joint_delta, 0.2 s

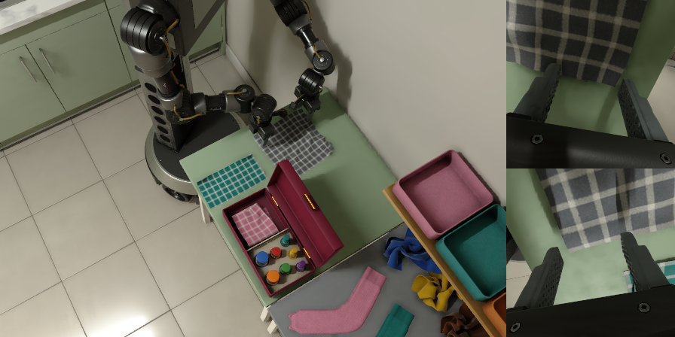R joints 5 1 -41 87 39 -93 -59, 379 -106 38, -1 -5 -100, 86 -51 1, 58. L joints 34 4 -44 55 -67 -62 -19, 487 81 39, 1 -2 -100, -86 51 -2, 58. Torso joints 944. Base. Camera 714 -936 1753, -16 37 -91, 89 46 3

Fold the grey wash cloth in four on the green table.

R495494500484500526505500 L490510482510532515480500 B500500500
